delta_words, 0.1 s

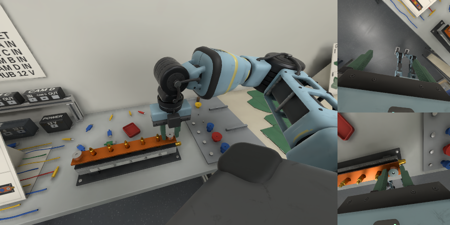R 5 339 289, 0 100 0, 97 0 26, 34. L -399 152 -59, 0 100 0, 77 0 64, 110. Base. Head -40 40. Camera 444, 0 64 77, 100 0 0

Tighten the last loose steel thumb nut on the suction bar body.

R right 0 cw 6 close 18 L right 0 B500500500
